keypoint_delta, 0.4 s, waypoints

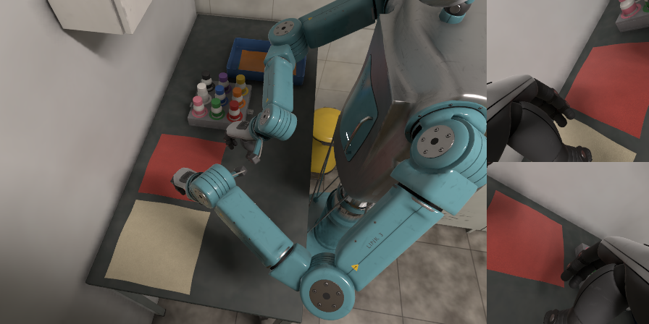R -11 738 512, 2 100 2, -77 0 64, 44, tips 15 18 124, 21 77 125, 4 77 125. L -135 738 369, -1 100 0, 77 1 -63, 42, tips 15 -19 125, 21 -76 125, 4 -75 125. Base. Camera 885, 0 84 54, 100 0 0

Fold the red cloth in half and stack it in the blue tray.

R382555590517500519475499482t500495500i500504500m500504500 L438564566523498511480500477t500505500i500494500m500494500 B500500500
